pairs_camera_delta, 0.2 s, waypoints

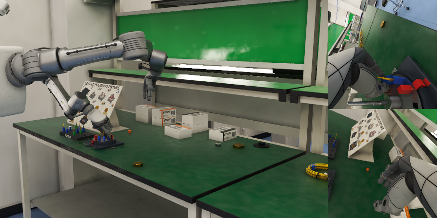R -83 -61 1895, -9 98 17, -22 -19 96, 40, tips 14 23 134, 26 79 135, 7 79 135, -11 43 71. L -281 135 1859, 42 80 43, -67 -5 74, 1, tips 17 -40 134, 18 -64 135, 7 -49 67, -11 -46 61. Base. Camera 515, 0 -98 -18

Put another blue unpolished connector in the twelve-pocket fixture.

R: position x=+0 y=+0 z=+0 rotation rx=-0.1 ry=+0.1 rz=-0.1 grip=+1 thumb thumb_x=+0 thumb_y=-1 thumb_z=+0 index index_x=+0 index_y=+0 index_z=+0 middle middle_x=+0 middle_y=+0 middle_z=+0 ring ring_x=+0 ring_y=+0 ring_z=-1 | L: position x=+0 y=+1 z=+0 rotation rx=-0.3 ry=-0.4 rz=-0.1 grip=-1 thumb thumb_x=+0 thumb_y=-1 thumb_z=+0 index index_x=-1 index_y=+0 index_z=+0 middle middle_x=+0 middle_y=+0 middle_z=+1 ring ring_x=+0 ring_y=+0 ring_z=+0
